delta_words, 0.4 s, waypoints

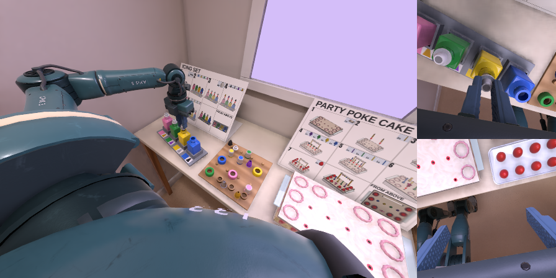R 451 240 -89, 0 100 0, 79 0 -62, 110. L -113 393 465, 0 100 0, 84 0 -54, 15. Base. Head 38 46. Camera 533, 0 72 69, 100 0 0

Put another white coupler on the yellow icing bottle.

L right 1 down 9 away 1 ccw 16 close 6 B500500500 E499500
